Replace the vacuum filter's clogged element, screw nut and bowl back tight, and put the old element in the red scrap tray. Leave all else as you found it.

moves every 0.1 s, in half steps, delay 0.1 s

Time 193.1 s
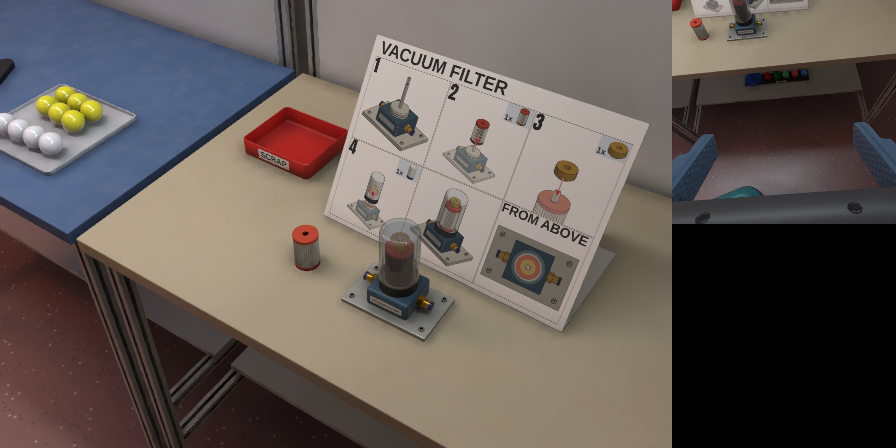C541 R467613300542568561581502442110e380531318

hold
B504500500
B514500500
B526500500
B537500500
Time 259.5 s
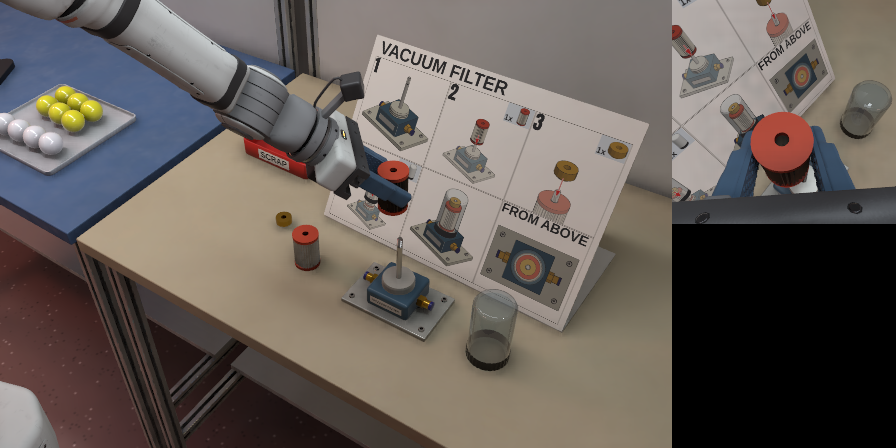C541 R518646434576564508511499401038e421545387

R453500626500476500500
R452510627502476501500
R452512627502476501500
R453514628500476500500
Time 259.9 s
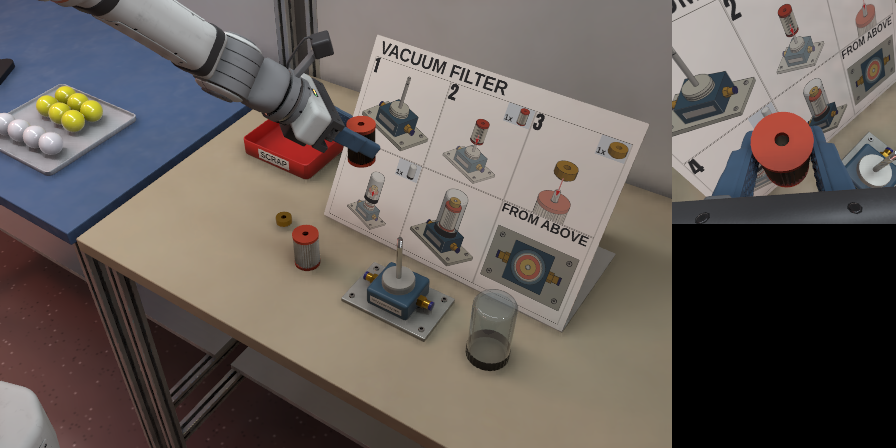C541 R508646460574564521527499404038e417546395

R453510628500476500500
R453506626502478501500
R451504622503478500500
R449506620501480498500
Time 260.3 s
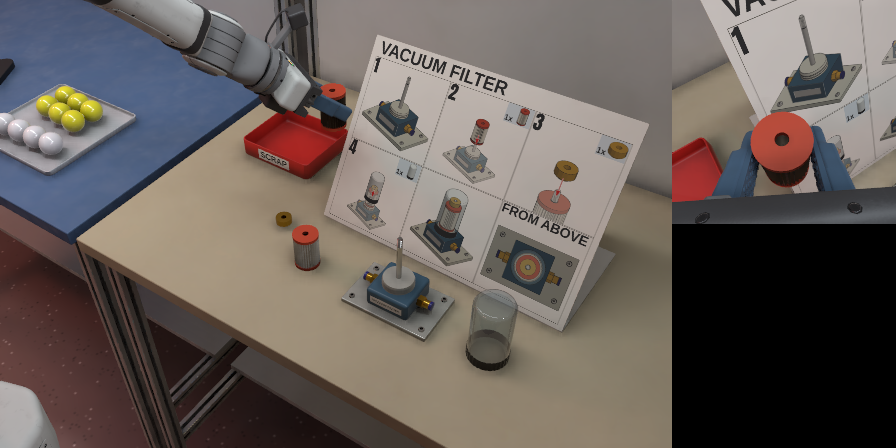C541 R499648486569564532542500409038e416552406

R448510619500480500500
R448518619500480500500
R449528618500482500500
R457544601500486500500
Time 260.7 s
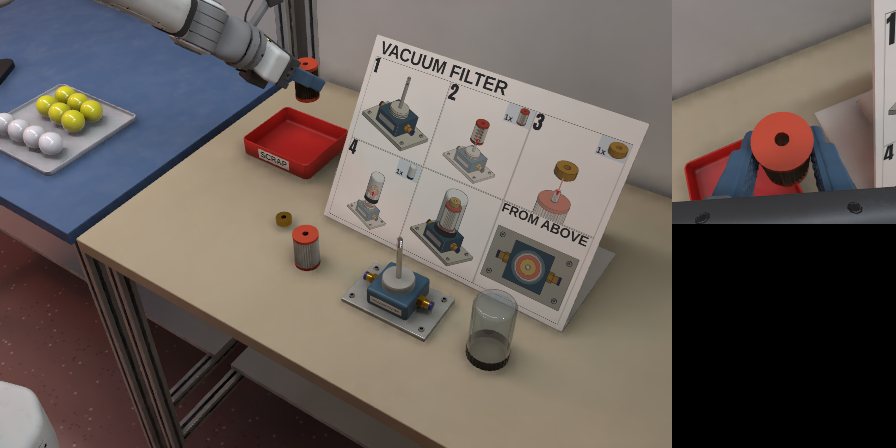C541 R488651511565564541554499416038e414559418

R467560578503490500500
R484576543503494500500
R496582515
R502572501
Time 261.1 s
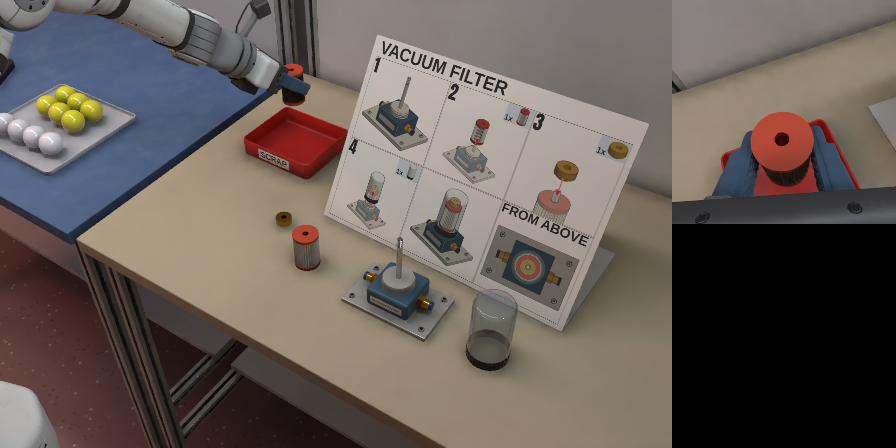C541 R482665524562564545559499419038e413571429

R501550498
R501524498
hold
hold
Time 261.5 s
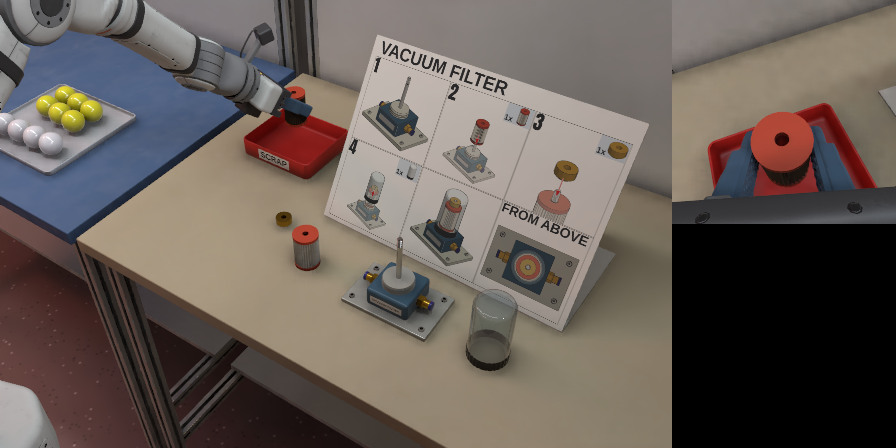C541 R482674525562564546559500420038e415577433

hold
R501522498
R501546498
R503558500
R504552501
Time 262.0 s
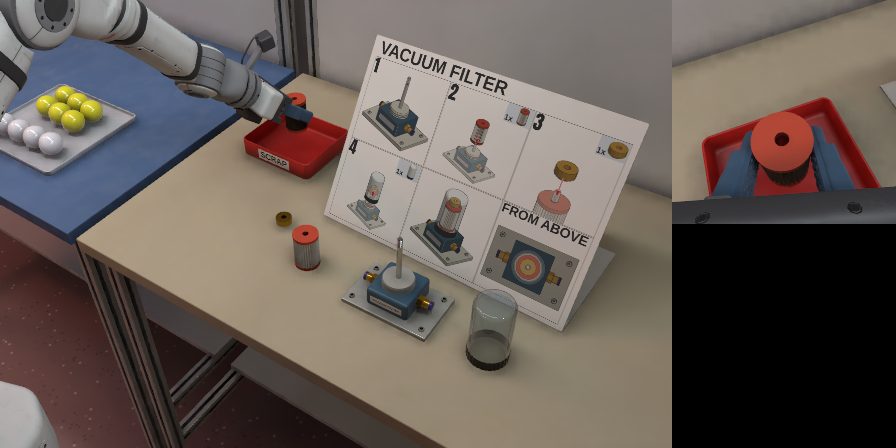C541 R482679524562564545559500420038e416580434

R503540500
R501530498
R500514500
R498506499
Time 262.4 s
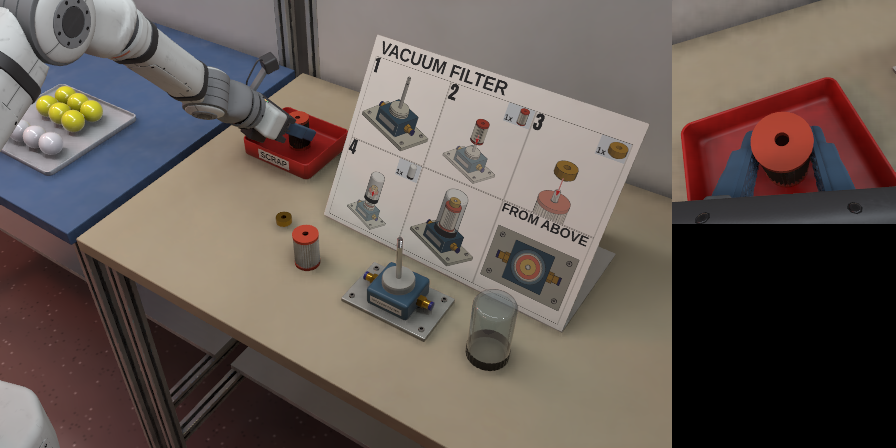C541 R483687524562564545559500420038e418586437

hold
hold
R500498500500500500528
hold
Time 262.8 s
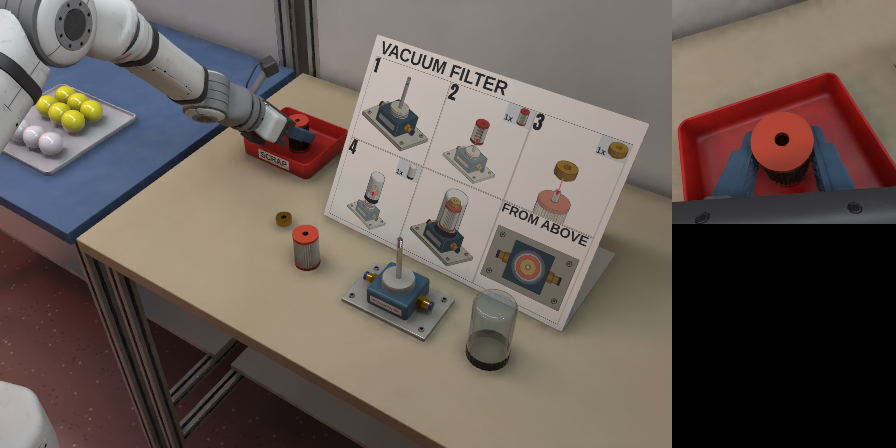C541 R483688524562564545559500420038e418586437

hold
hold
hold
hold
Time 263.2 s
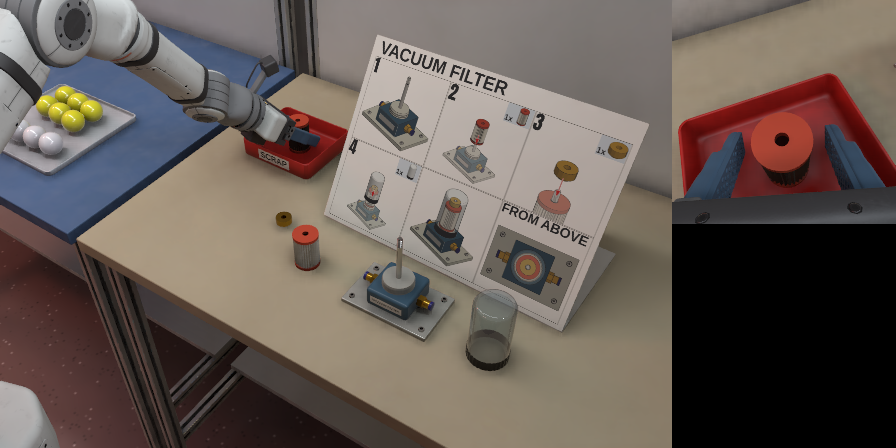C541 R483688524562564546559500420066e418586437

R500496500
R500478497
R501454496
R501426488499502502500
R502412471499504502500
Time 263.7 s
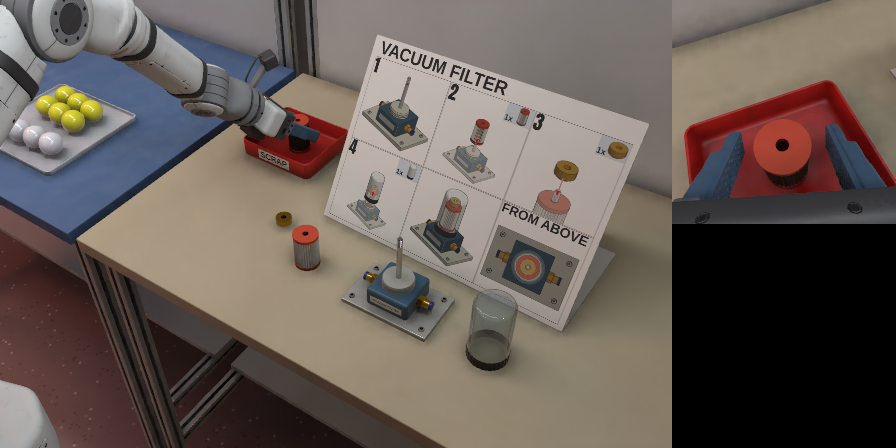C541 R483684524562564546559500420066e417583436

R500426429499506502500
R496454385499510502500
R496480362499514502500
R495496359499514502500
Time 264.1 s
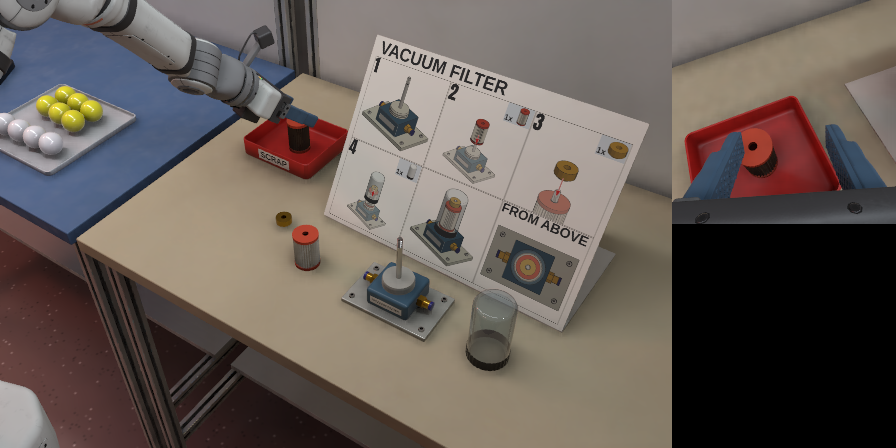C541 R483669511563565542556500417066e415568425

R494504361499514502500
R494502361499516502500
R492498360499518502500
R494498358499518502500
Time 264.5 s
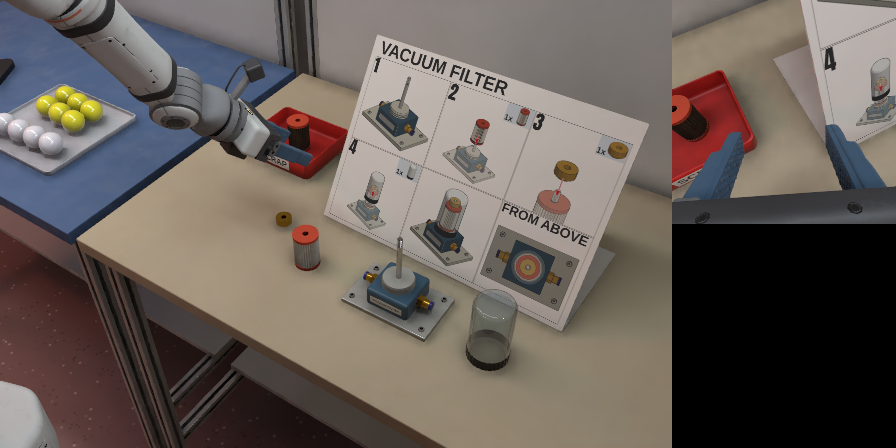C541 R482669482567566536547500412066e414556413

R494504361499520502500
R495514372499520502500
R496524408499514502500
R497530445497508500500
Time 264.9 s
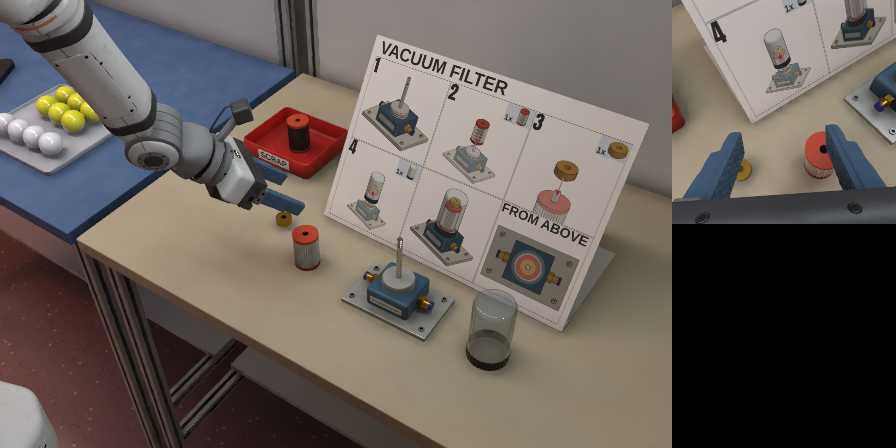C541 R480669454570566527535500406066e413549403

R498522476
R499510492500502500500
hold
hold
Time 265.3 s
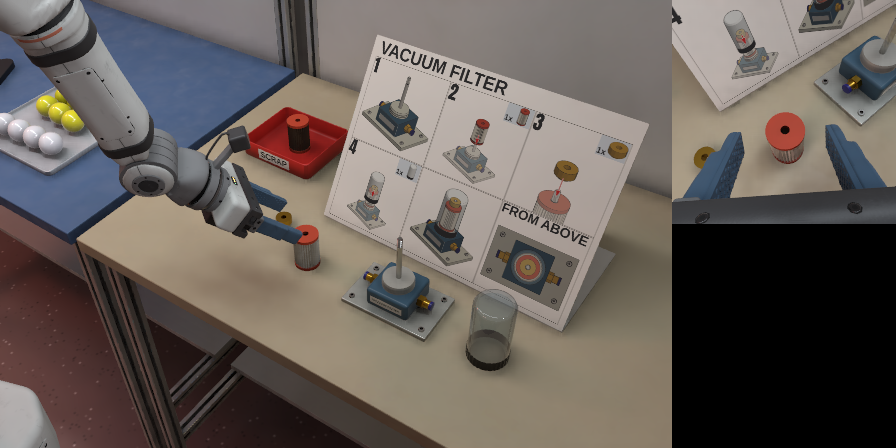C541 R480673447571567524532500405066e415549403

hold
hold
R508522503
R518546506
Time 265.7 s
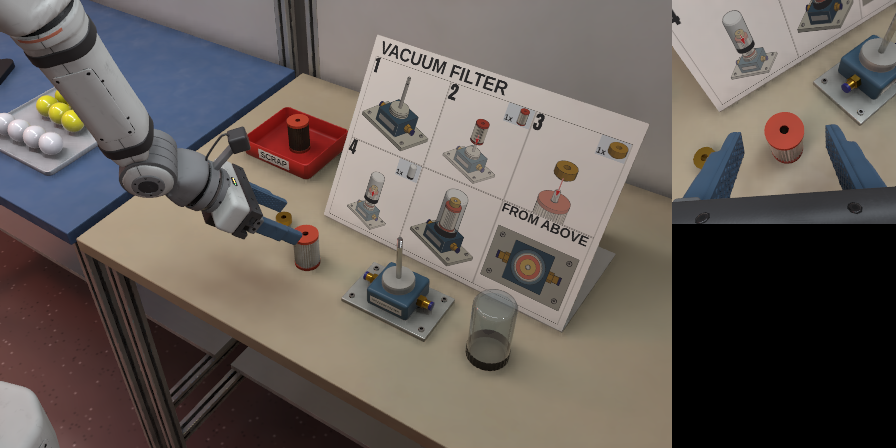C541 R480674447571567524532500405066e415549403

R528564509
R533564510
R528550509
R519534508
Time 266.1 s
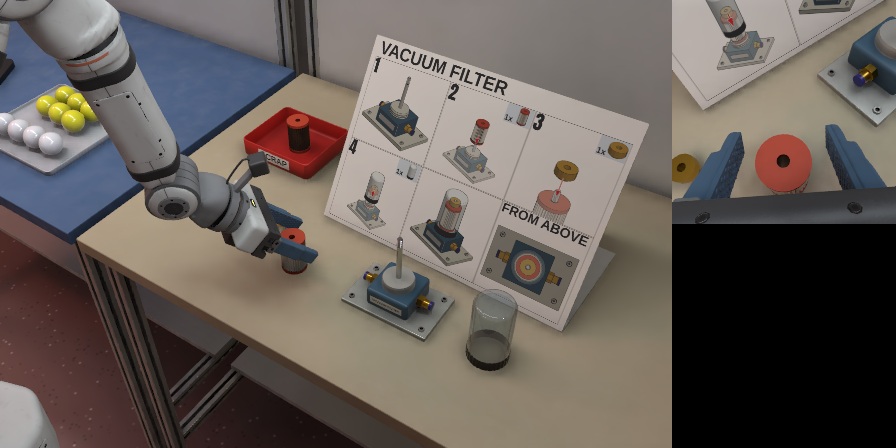C541 R486686449571567524532500405066e423558410

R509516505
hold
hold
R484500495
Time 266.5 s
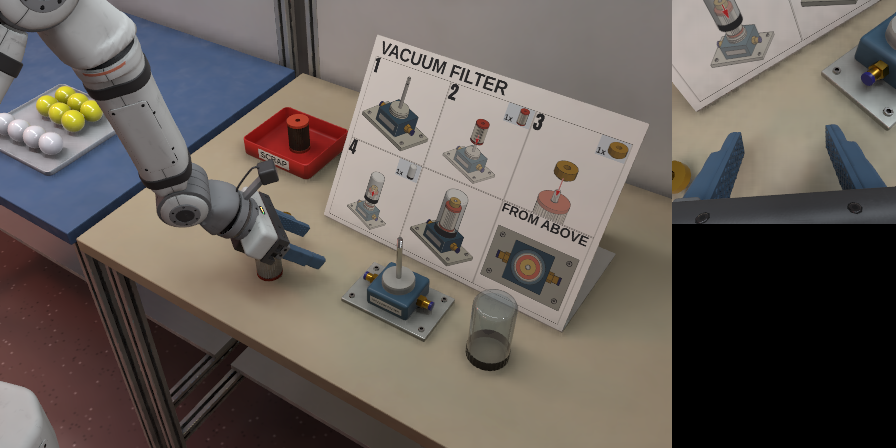C541 R488689449570567524532500405066e426562412

R467498490
R453496486
R449498484
R454502484
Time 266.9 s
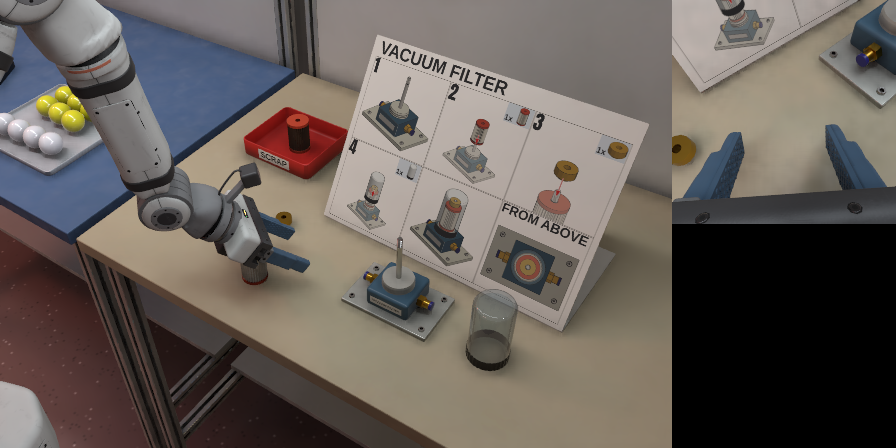C541 R480689447571567524532500405066e424561412

R464504487
R481502492
R492502497
hold
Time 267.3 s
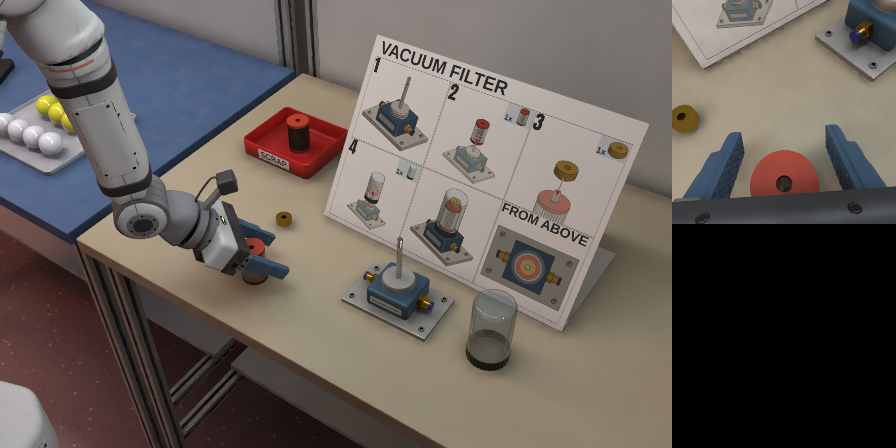C541 R474689445571567524532500405066e421560414

hold
R487498497
R475498493
R469498491
R475498490
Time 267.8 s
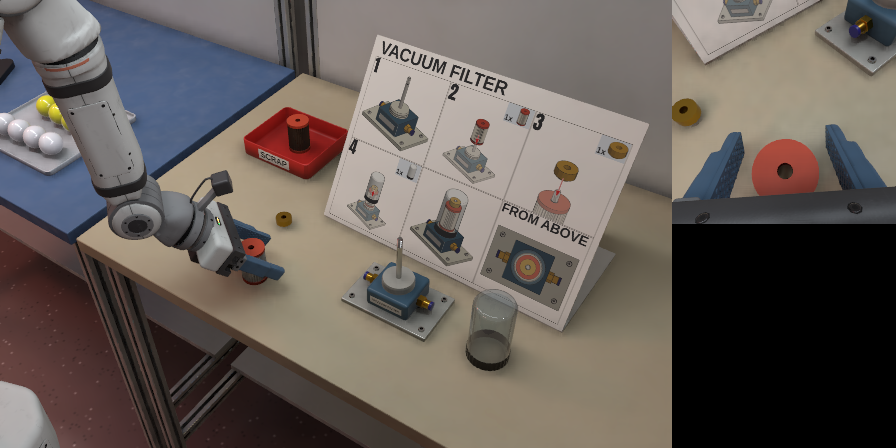C541 R472689445571567524532500405066e419559414

R485498493
hold
R500500500
hold
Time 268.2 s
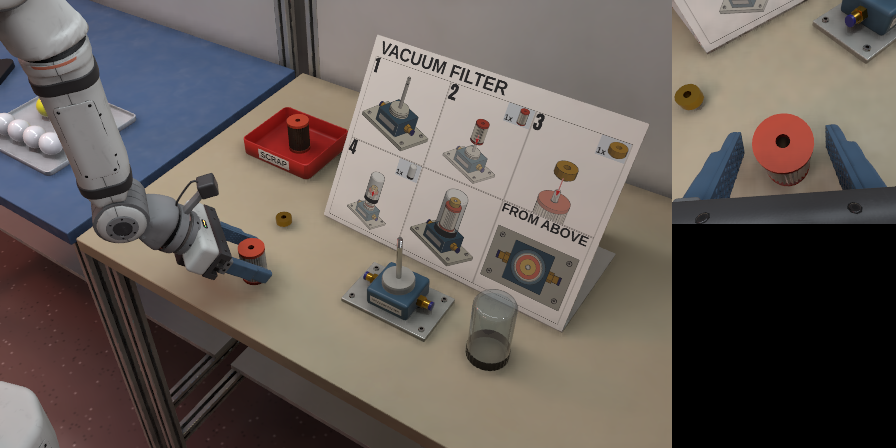C541 R468689443571567524532500405066e417559414

hold
hold
R500500500500498500465
hold
hold
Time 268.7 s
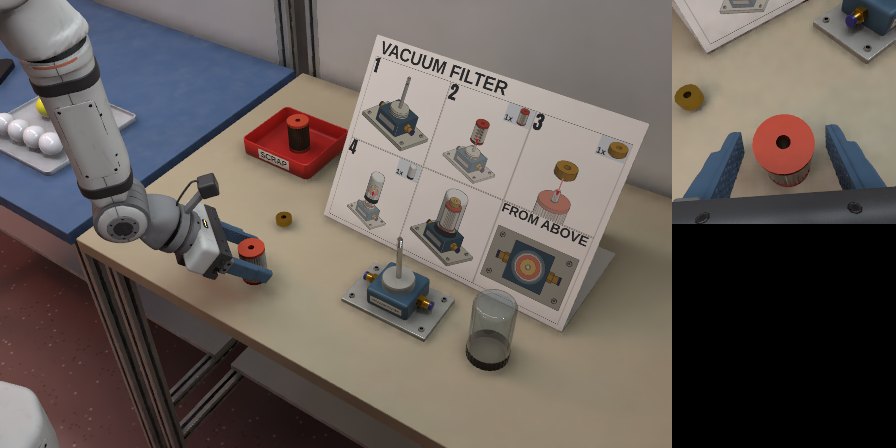C541 R468689443571567524532500405066e417559414

hold
hold
hold
hold
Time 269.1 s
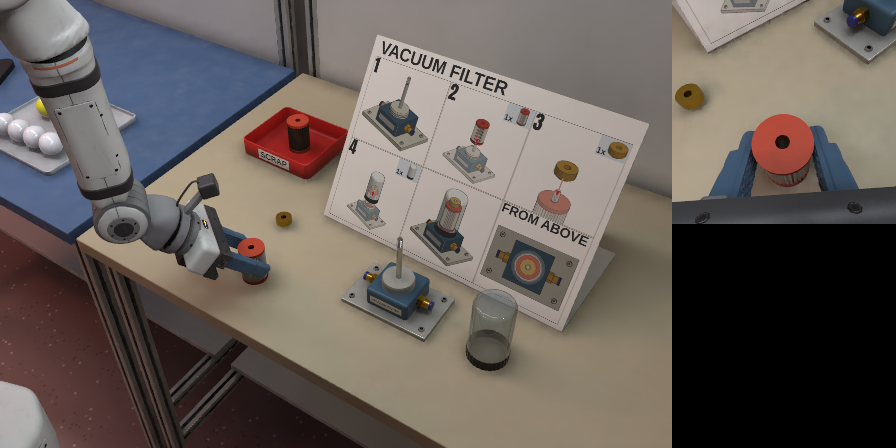C541 R468689443570567524533500405040e418559414

hold
R501490498
R501474498
R502452497
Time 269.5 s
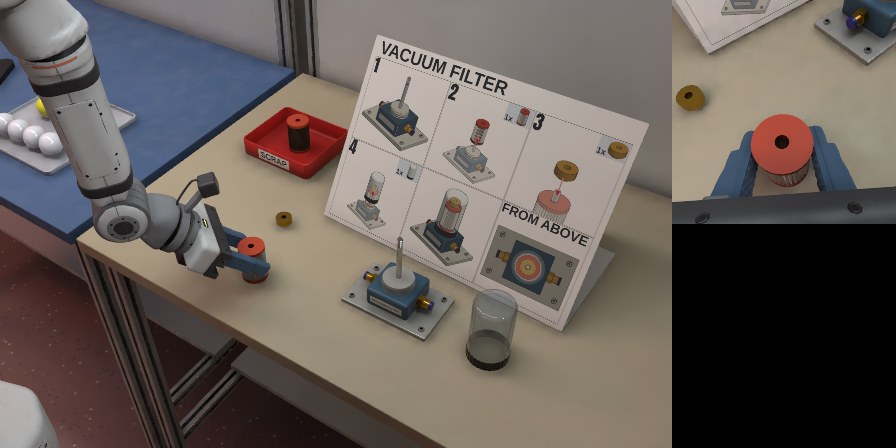C541 R468688443571567524533500405039e417558414

R506432495
R511426493
R515436494
R514458495
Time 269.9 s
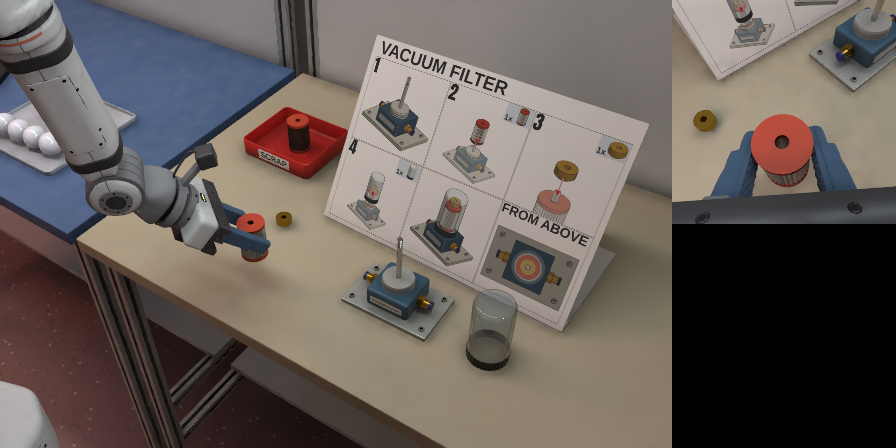C541 R470675442570567524533500406039e412549404

R508480499
hold
hold
hold
R519482495500504500500
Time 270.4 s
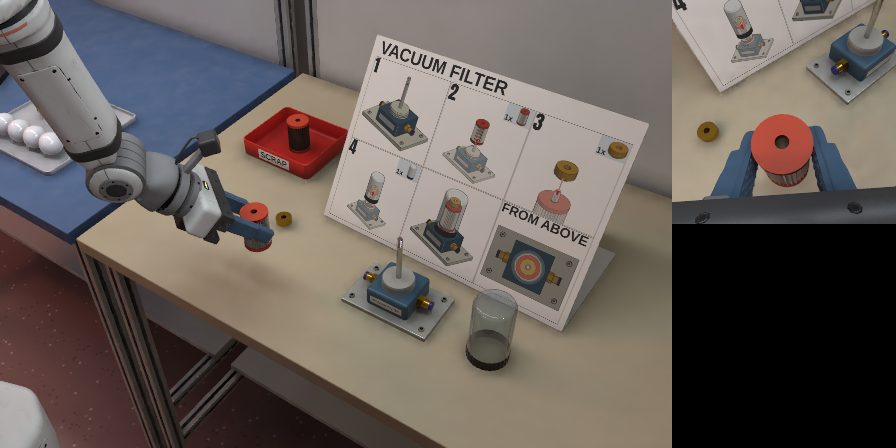C541 R471671442570567524533500405039e410545399

R541460489500508500500
R567438479500512500500
R583426471500516500500
R597426469500518500500
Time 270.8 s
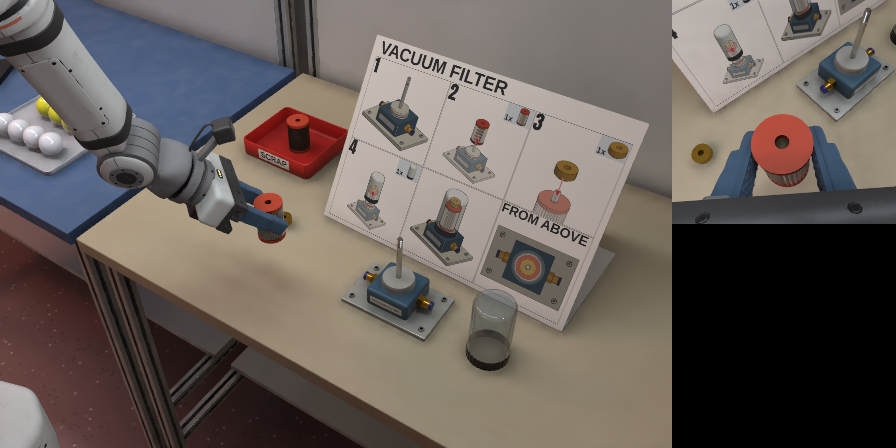C541 R479664440572567521528500404039e410542394

R603436469500516500500
R611454468498514499500
R617470467498514499500
R614492467500514500500
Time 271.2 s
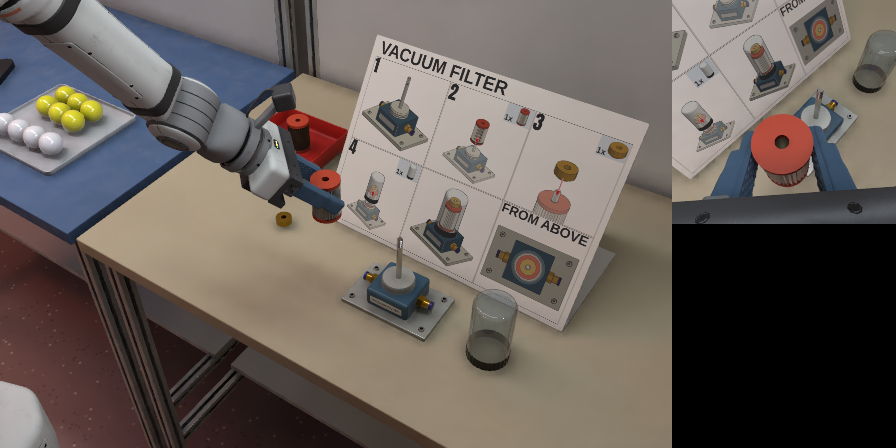C541 R500651433573567512517500401039e412541386

R600508469501512498500
R566520478500508497500
R529526489
R507526498500502500500
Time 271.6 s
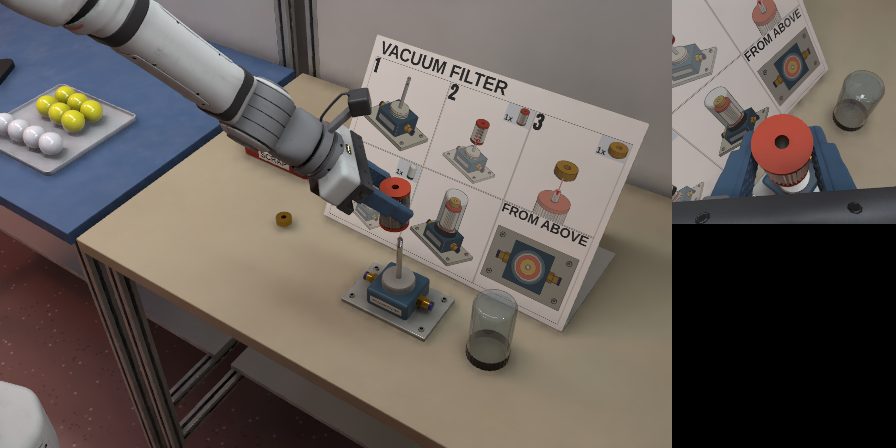C541 R521651427574567506509500400039e423546386

R501522498
R500512500500500500500
hold
hold
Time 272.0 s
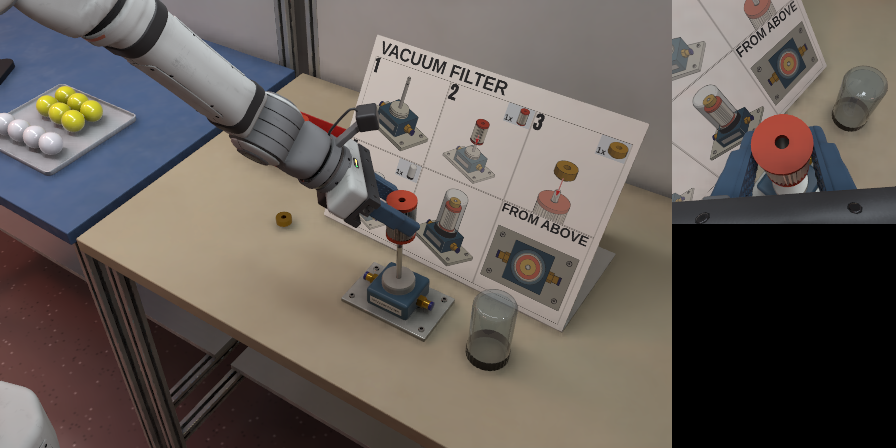C541 R522656427574567506508500400039e426548388

hold
R500504500
R500506500
R500510500
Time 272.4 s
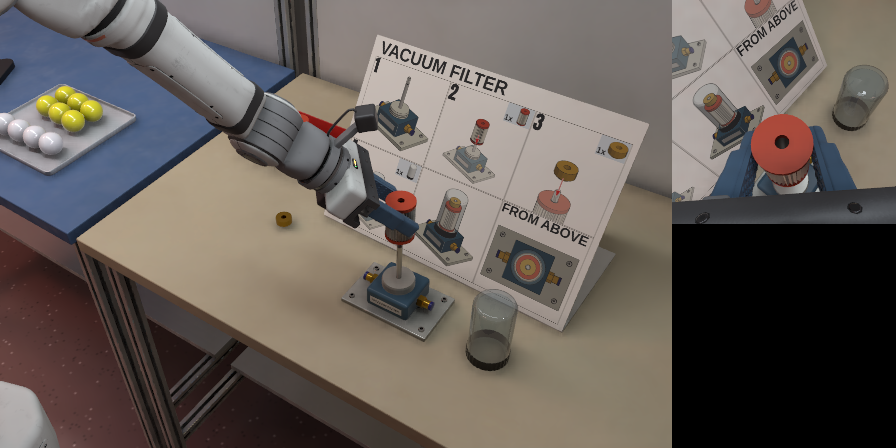C541 R521656427574567506508500400039e426548388

R500510500
R501510498
R501508498
R501506498
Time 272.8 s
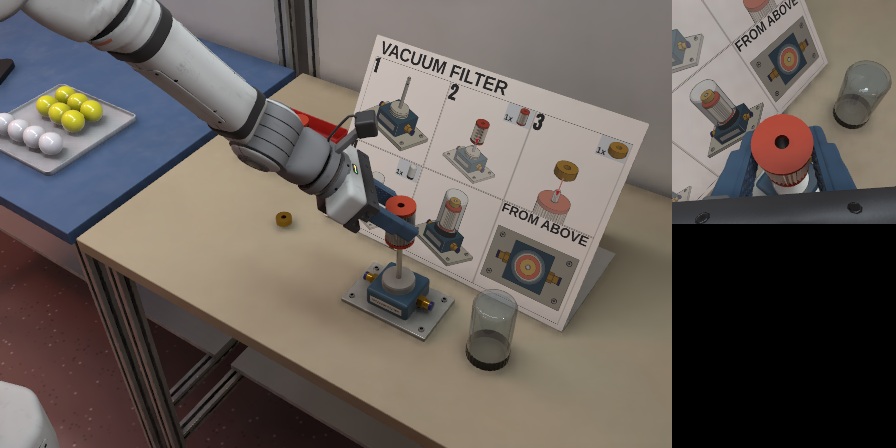C541 R522658427574567506508500400039e427549389

hold
hold
hold
R498518499
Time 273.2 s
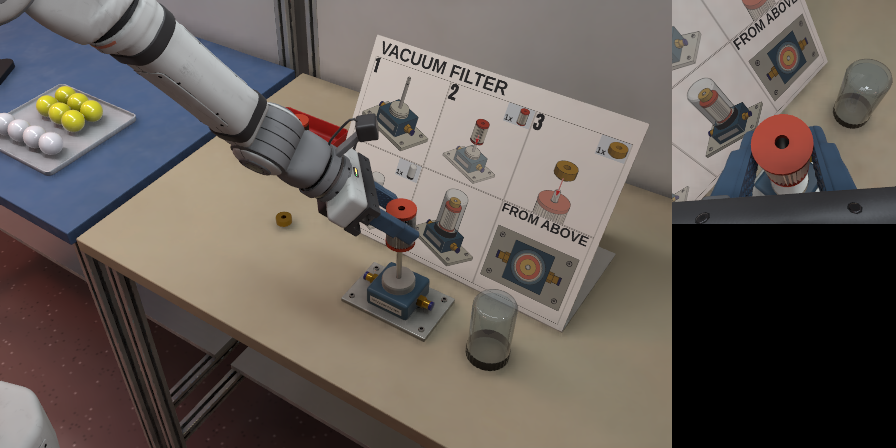C541 R522659427574567506508500400039e428549389

R500540497
R500554497
R501554496
R500548497
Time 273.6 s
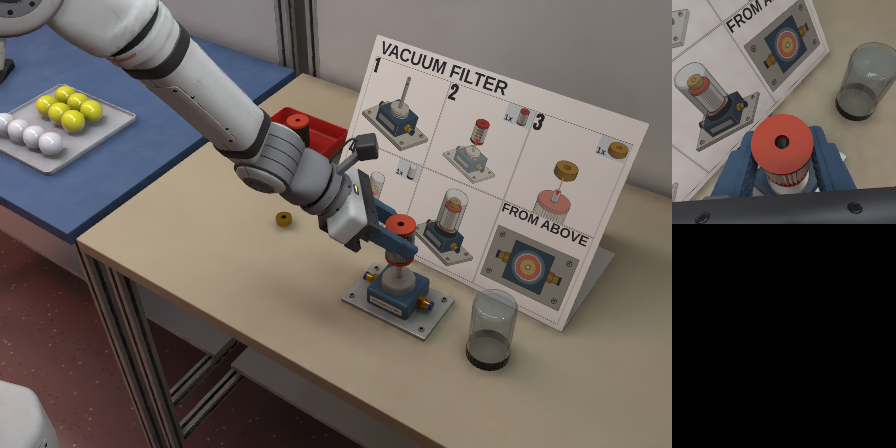C541 R522667427574567506508500400039e431553391

R501540498
R500530500
R498522499
R498512499
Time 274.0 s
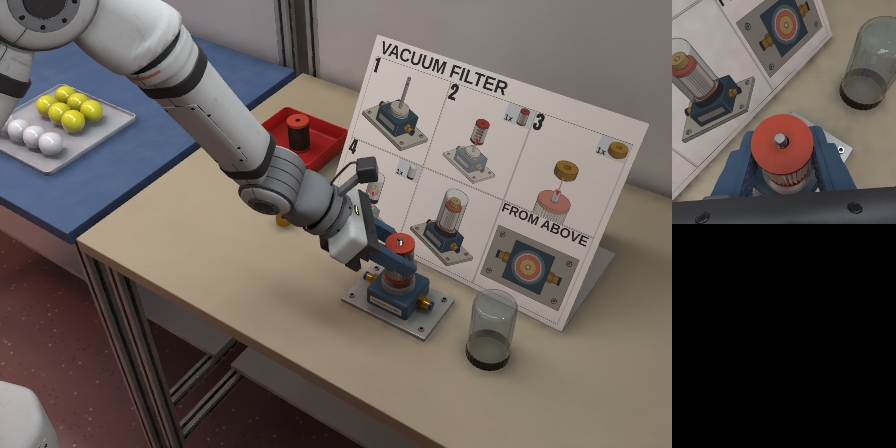C541 R522675427574567506508500400039e436557394

hold
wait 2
R498500499500500500517
hold
hold
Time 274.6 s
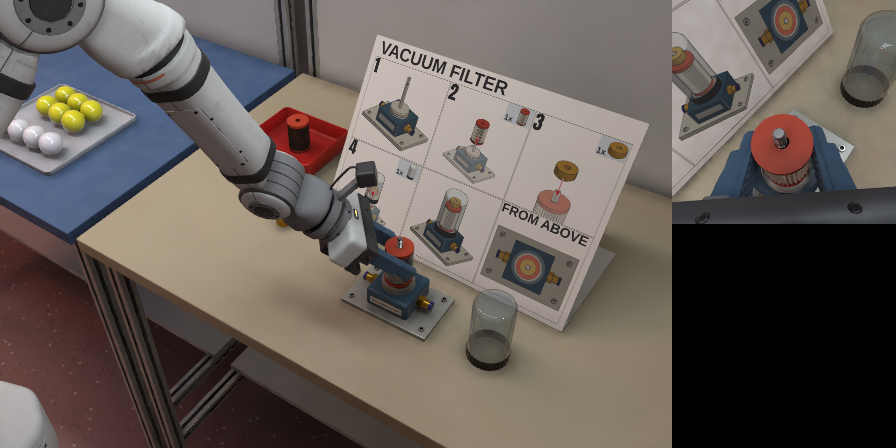C541 R521676427574567506508500400039e437558395

hold
hold
hold
R494490501
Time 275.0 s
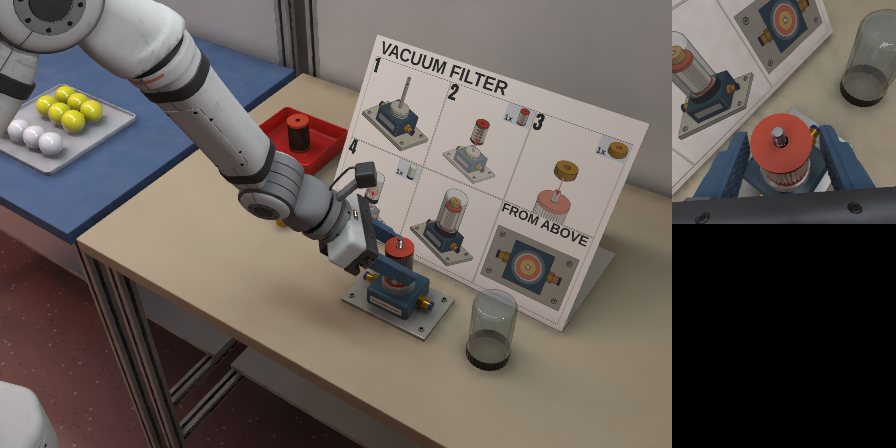C541 R521676426574567506508500400056e437558395

R483472499
R466450499
R450428499
R442430513496498505500
